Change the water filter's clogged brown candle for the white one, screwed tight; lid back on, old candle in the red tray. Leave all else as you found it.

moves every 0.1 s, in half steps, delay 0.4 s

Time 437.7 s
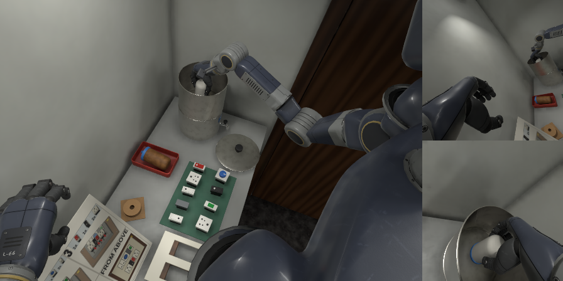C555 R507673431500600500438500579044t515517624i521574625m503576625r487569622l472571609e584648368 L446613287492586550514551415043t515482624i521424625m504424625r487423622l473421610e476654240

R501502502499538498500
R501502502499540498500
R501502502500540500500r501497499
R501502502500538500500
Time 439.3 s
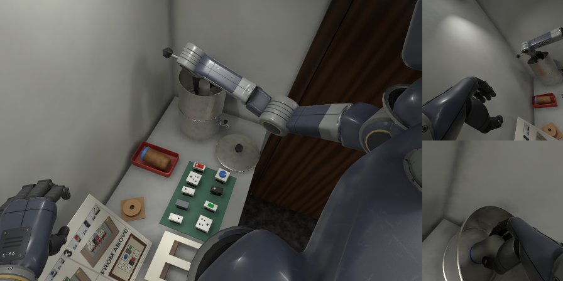C555 R507673433500600500546500589043t515517624i521574625m504576626r487569622l472571609e561636369 L446613287492586550514551415043t515482624i521424625m504424625r487423622l473421610e477654240

Rt500511498i500494499m500496499r500499500
Rt500499500i500501500m500501500r500501500l500501500
Rt500498500i499502500m500502500r500502500l500503500
R502502499t500497500i499503500m500503500r500503500l500504500
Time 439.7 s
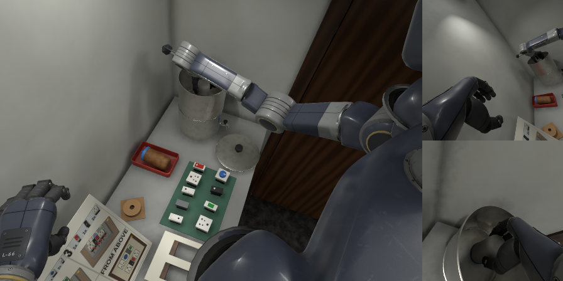C555 R507673433500600500558500582043t515517624i521574625m504576626r487569622l472571609e558634369 L446613287492586550514551415043t515482624i521424625m504424625r487423622l473421610e477654240

Rt500497500i500504500m500504500r500504500l500505500
Rt500490500i500512500m500511500r501515500l500516500
Rt500488500i500514500m500512500r501515500l500518499
Rt500492500i500509500m501507500r500514499
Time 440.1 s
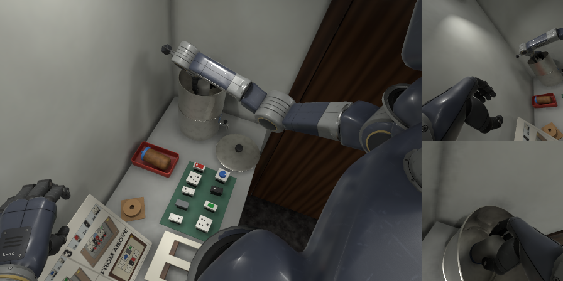C555 R507673433501600500558499581048t515515624i521576625m503578626r487570622l472572609e558634369 L446613287492586550514551415043t515482624i521424625m504424625r487423622l473421610e477654240

hold
Rr500504500
hold
hold
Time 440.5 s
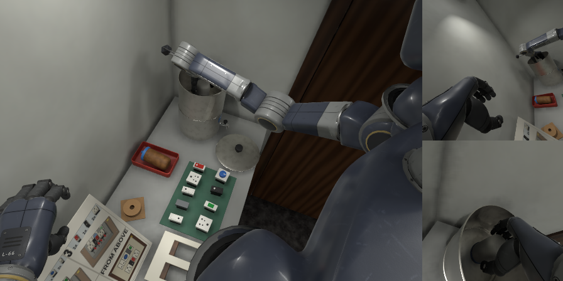C555 R507674433501600500558500582068t515506624i521587626m503589626r488584622l472589609e558634369 L446613287492586550514551415043t515482624i521424625m504424625r487423622l473421610e477654240

R503500500500492500500
R502498499500482500500
R503498498500474503500
R503498498500466503500
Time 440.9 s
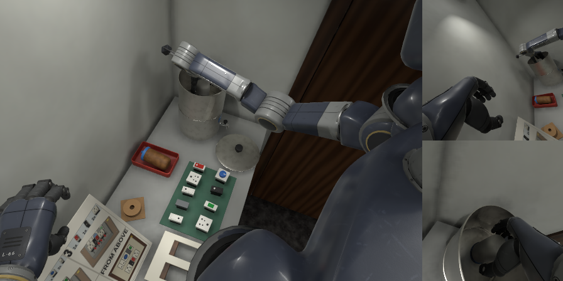C555 R507674433501600500558500582074t515502624i521590625m504591626r488591622l472591609e558634369 L446613287492586550514551415043t515482624i521424625m504424625r487423622l473421610e477654240

R503500498500462500500
R503500498500460500500e535520503
R503500498500460500500
R502500499500462500500
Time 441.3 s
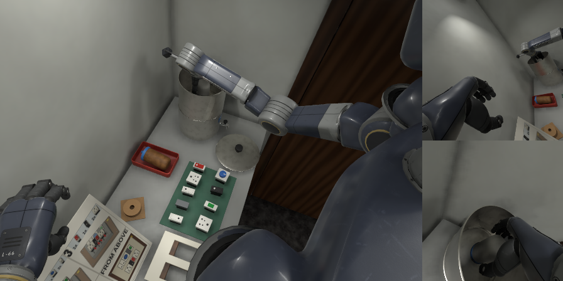C555 R507673433500600500545500589074t515502624i521590625m504591626r488591622l472591609e561637369 L446613287492586550514551415043t515482624i521424625m504424625r487423622l473421610e477654240

R502498499500462500500
R503498498498462501500
R503500495498462501500
R502498496501462502500
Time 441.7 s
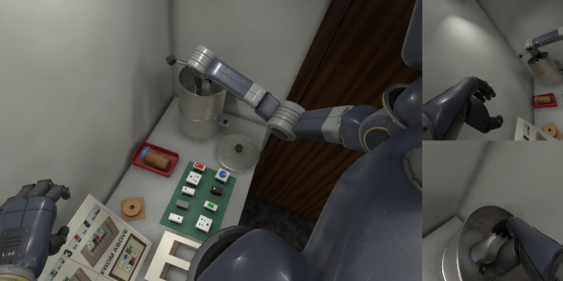C555 R507674432501600500516500599074t515502624i521590625m504591626r488591622l472591609e569642369 L446613287492586550514551415043t515482624i521424625m504424625r487423622l473421610e477654240

R503498498501462502500
R503500498500462500500
R503500498498462501500
R503498498498462501500
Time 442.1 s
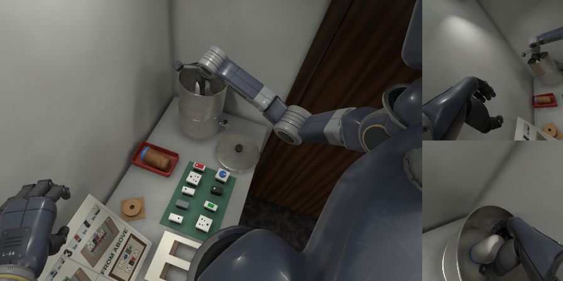C555 R507674432501600500487500599074t515502624i521590625m504591626r488591622l472591609e575646368 L446613287492586550514551415043t515482624i521424625m504424625r487423622l473421610e477654240

R503498498500462500500
R503498498500460500500
R503498498500460500500
R504498499500462500500e518494514
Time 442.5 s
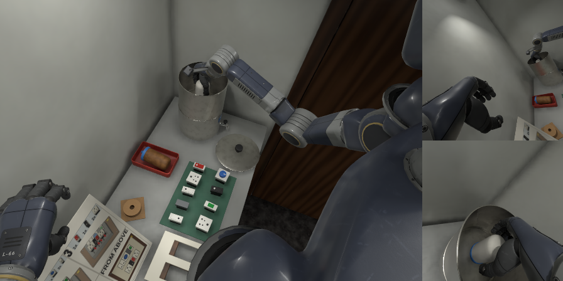C555 R507674432500600500459500591074t515502624i521590625m504591626r488591622l472591609e580648367 L446613287492586550514551415043t515482624i521424625m504424625r487423622l473421610e477654240

R505500496498462501500
R504498499498462501500
R503498498501462502500
R503498498501462502500
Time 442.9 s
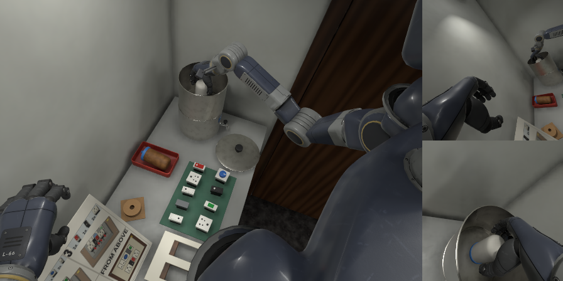C555 R507673431501600500436501577074t515502624i521590625m504591626r488591622l472591609e584648368 L446613287492586550514551415043t515482624i521424625m504424625r487423622l473421610e477654240

R504500499500462500500
R503498500500462500500
R503500498498460501500
R505498496498460501500
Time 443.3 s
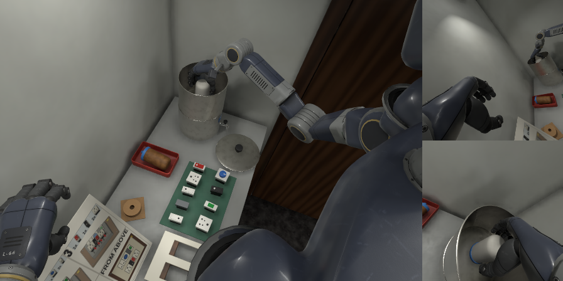C555 R507674431500600500415500552074t515502624i521590625m504591626r488591622l472591609e587647371 L446613287492586550514551415043t515482624i521424625m504424625r487423622l473421610e477654240

R505500496500462500500
R504498499500464500500
R503498498500470500500
R503498498500478500500
